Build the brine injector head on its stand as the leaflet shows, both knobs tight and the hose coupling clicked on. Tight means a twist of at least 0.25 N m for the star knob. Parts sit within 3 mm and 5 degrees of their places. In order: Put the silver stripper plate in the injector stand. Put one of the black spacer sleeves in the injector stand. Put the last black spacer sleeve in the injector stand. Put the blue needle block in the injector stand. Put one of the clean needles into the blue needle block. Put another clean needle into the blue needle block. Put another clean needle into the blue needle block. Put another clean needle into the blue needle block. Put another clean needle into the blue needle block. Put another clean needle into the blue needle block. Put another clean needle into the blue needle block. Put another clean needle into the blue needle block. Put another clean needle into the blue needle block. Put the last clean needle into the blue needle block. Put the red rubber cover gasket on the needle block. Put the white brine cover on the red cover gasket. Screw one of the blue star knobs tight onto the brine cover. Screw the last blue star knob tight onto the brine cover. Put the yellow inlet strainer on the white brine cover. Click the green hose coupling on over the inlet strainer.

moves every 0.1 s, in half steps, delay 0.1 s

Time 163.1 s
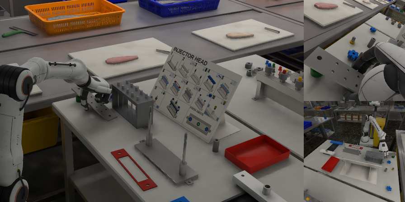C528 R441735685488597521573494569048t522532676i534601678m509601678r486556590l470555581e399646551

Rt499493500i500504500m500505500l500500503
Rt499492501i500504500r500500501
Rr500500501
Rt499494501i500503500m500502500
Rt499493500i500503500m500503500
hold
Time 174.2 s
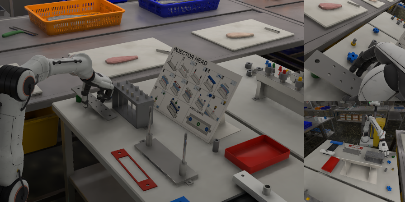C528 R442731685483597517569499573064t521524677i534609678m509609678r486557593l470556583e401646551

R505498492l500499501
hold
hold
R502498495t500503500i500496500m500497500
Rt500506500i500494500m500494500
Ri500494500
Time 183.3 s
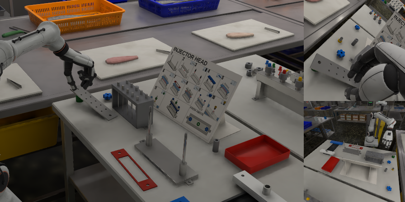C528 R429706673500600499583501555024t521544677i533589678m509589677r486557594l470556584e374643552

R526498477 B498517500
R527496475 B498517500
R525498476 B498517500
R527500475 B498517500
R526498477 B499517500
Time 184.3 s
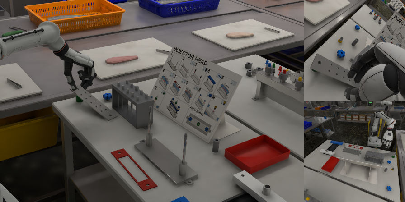C528 R429706674500600499583501555024t521544677i533589678m509589677r486557594l470556584e359642559

R525498476 B498517500
R526498477 B498516500
R524498478 B498516500
R523498476 B498516500
R524498478 B498516500
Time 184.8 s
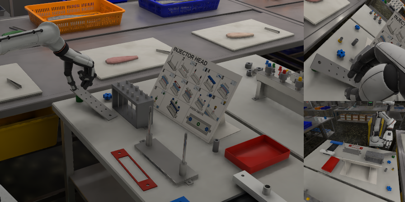C528 R428706674500600499583501555024t521544677i533589678m509589677r486557594l470556584e351642563

R522500479 B499515500
R522500479 B499515500
R523498481 B498514500
R523498481 B498514500
R521498481 B499513500
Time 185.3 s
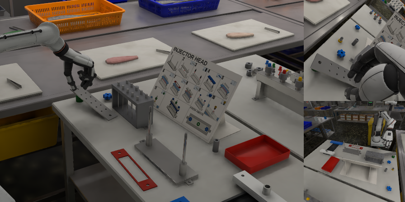C528 R428706674500600499583501555024t521544677i533589678m509589677r486557594l470556584e344642567

R519498482 B499513500
R517498483 B499512500
R517498483 B498511500
R517498483 B498511500
R514498486 B499510500
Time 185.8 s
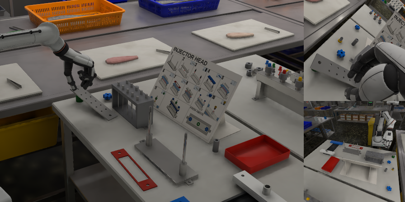C528 R428706674500600499583501555024t521544677i533589678m509589677r486557594l470556584e339642571

R514500486 B499510500
R516500485 B499509500
R512498487 B499508500
R511498489 B500508500
R509498490 B500507500
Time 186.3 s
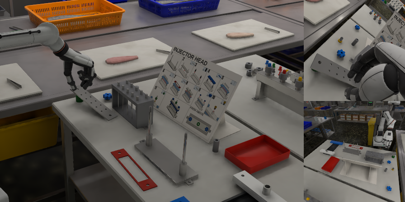C528 R428706674500600499583501555024t521544677i533589678m509589677r486557594l470556584e335642575

R510498492 B499506500
R509498490 B499505500
R505500492 B499505500
R504500494 B500504500
R504498494 B500503500
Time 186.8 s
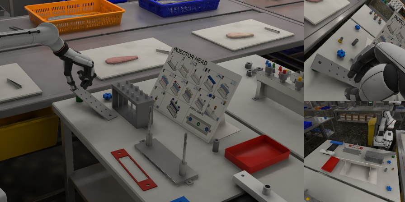C528 R428706674500600499583501555024t521544677i533589678m509589677r486557594l470556584e333642577

hold
R501498497
B500501500
hold
hold
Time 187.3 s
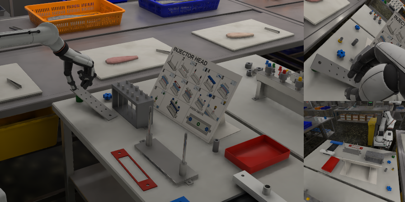C528 R428706674500600499583501555024t521544677i533589678m509589677r486557594l470556584e332642578

hold
R499500498503504503500
R500500496507510506500
R502502493512518508500
R502502493517524511500
R502502493518526513500
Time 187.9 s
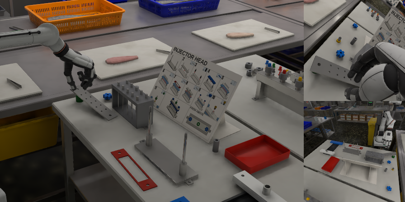C528 R428707674496600504587502549024t521544677i533589678m509589677r486557594l470556584e332642577

R502504493518526514500
R500504494518526514500
R499504492518526513500
R499506492516528513500
R500506494516526513500
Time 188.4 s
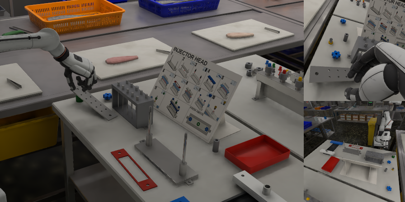C528 R428708674486596524596507526024t521544677i533589678m509589677r486557594l470556584e329642575

R500506496516526513500
R500506494516528515500
R500508494516526515500
R500508494516526513500
R500508496516526513500
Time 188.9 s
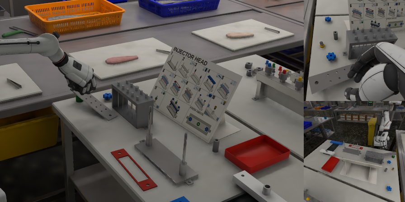C528 R427709674482588543598519502024t521544677i533589678m509589677r486557594l470556584e328642574

R499508496516526513500
R498510494516526513500
R497510493516526513500
R498510494516528515500
R499510496515528516500
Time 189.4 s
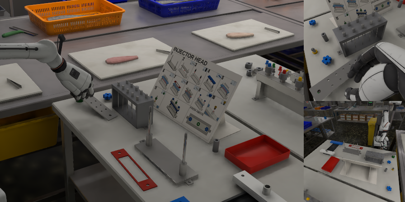C528 R427711674484578561593533482024t521544677i533589678m509589677r486557594l470556584e325642572

R499512496514526514500
R497512497516526513500
R498512494516528515500
R498512494515528516500
R499510498514526514500
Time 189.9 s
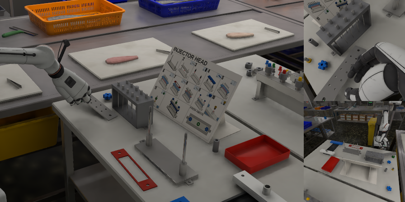C528 R427714674492566575580549465024t521544677i533589678m509589677r486557594l470556584e323642570

R497512499515526516500
R497512499515526516500
R499510498514526514500
R497512499514528514500
R497512499515528516500
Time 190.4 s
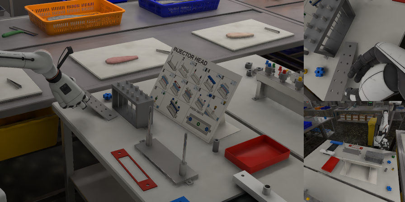C528 R428716675504554584561565455024t521544677i533589678m509589677r486557594l470556584e322642570

R497512499515526516500
R497512499514526514500
R496512500514528514500
R496512501515526516500
R498514501515526516500
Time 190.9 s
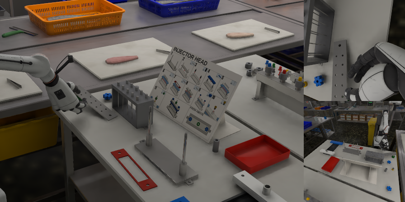C528 R428719675521543588538579452024t521544677i533589678m509589677r486557594l470556584e322643569

R498514501513526517500
R496512501513526517500
R498512501514526514500
R498512501514528514500
R497512503513528517500
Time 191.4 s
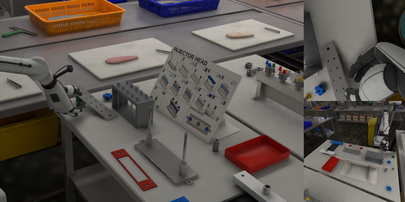C528 R429722676537536585513589457024t521544677i533589678m509589677r486557594l470556584e323642569

R497512503513526517500
R499512503513526517500
R499514503515526516500
R499512503514526514500
R498512501509520512500
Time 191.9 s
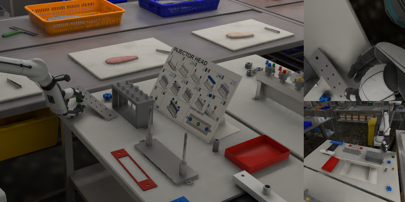C528 R430726676554532577489594469023t521544677i533589678m509588677r486557594l470556584e325642570

R499512503505512509500m500503501
R499510503506506504500m500505501
Rm500507502
hold
Rm500508502
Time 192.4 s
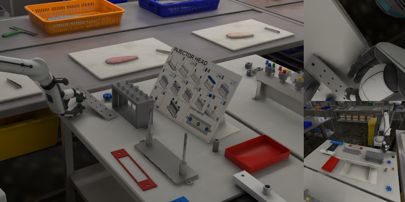C528 R431726676560533573479594475022t521544677i533589678m509585677r486557594l470556584e326642571

Rm499509502
R498508501503500501500
R501510502502500506500m499509502
R501510502502500512500m500509501
R501510502503500518500m500509501
R503508501503500520500
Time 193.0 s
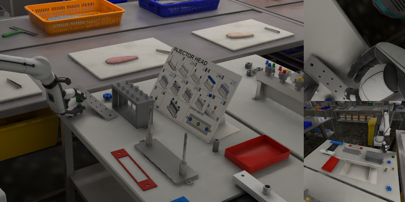C528 R431727676558537573474593474023t521544677i533589678m509588678r486557594l470556584e327642573

R503508501505498519500
R502506499505498519500
R503504501503498520500m500503501
R503502501503498514500m500502501
R502502499504498509500m500500501
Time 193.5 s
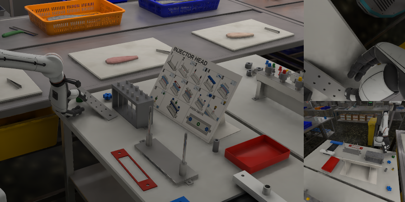C528 R431728677549547574455586475026t521544677i533589678m509594678r486557594l470556584e333642578

R502500499501500504500
R502500499500500500500m500498500
Rm500498499
R499498498m500497499
Rm500497499
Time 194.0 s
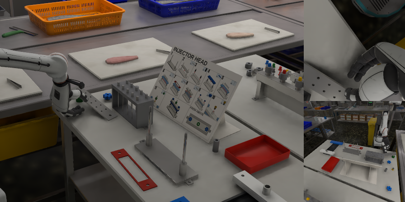C528 R431729677546548574451584476025t521544677i533589678m509592679r486557594l470556584e335642579

hold
hold
R498500501
hold
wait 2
R503498503
